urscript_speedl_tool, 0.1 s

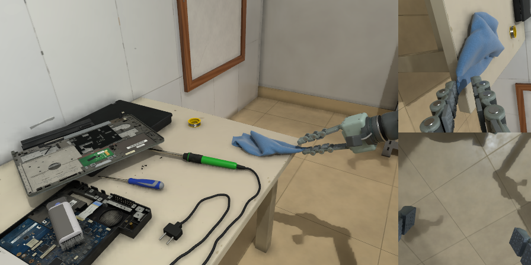R 687 277 830, 0 100 0, -99 0 -17, 116. L 278 444 663, -69 53 49, -43 -85 31, 20. Camera 465, -3 50 86, 100 5 0

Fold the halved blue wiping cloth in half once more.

speedl(in_tool([0.000, 0.000, 0.000, 0.00, 0.00, 0.00]), a=5) # right
rq_move(0) # right
speedl(in_tool([0.001, 0.001, -0.007, 0.00, 0.00, 0.00]), a=5) # left
rq_move(211) # left
